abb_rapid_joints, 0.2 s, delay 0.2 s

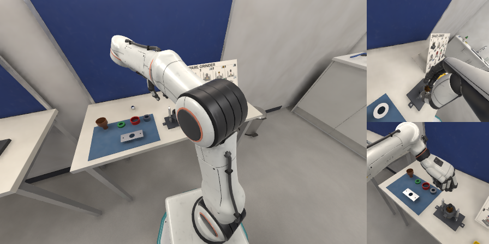R joints -24 13 81 -69 103 60, 623 110 196, 1 1 -100, 43 -91 0, 29, tips 22 44 175, 33 93 177, 9 94 177, -14 58 92, -30 55 83. Torso joints 364. Camera 20 137 592, 68 -17 -72, -25 -97 0
MoveAbsJ [-24.4,13.2,81.1,-69.3,103.4,59.9], vmax, fine, tool0;
g_MoveTo 28.6;
Set_thumb [21.6,43.8,175.1];
Set_index [33.0,93.0,177.4];
Set_middle [8.8,94.4,176.9];
Set_ring [-14.0,57.5,92.3];
Set_little [-30.1,55.2,83.0];
Set_torso [363.7];

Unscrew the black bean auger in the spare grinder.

MoveAbsJ [-21.9,16.5,76.9,-75.6,117.1,63.7], vmax, fine, tool0;
g_MoveTo 33.9;
Set_thumb [21.6,38.8,177.1];
Set_index [34.0,94.0,178.4];
Set_middle [8.8,93.9,177.2];
Set_ring [-14.0,57.5,94.3];
Set_little [-30.1,55.3,85.0];
